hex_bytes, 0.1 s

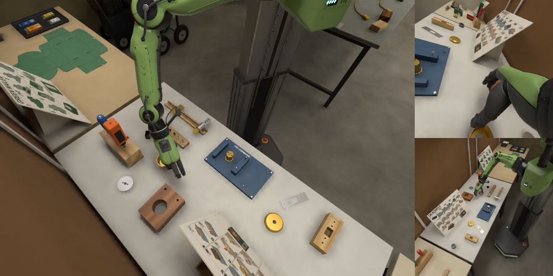R -109 721 355, 10 99 5, 32 1 -95, 85, tips 15 -3 124, 24 97 125, 6 97 126, -10 40 66. Base. Camera 806, 0 84 54, 100 -1 0

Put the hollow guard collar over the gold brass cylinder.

7867AE8107C982F8641D1800800800800800800800800800800800800800800800
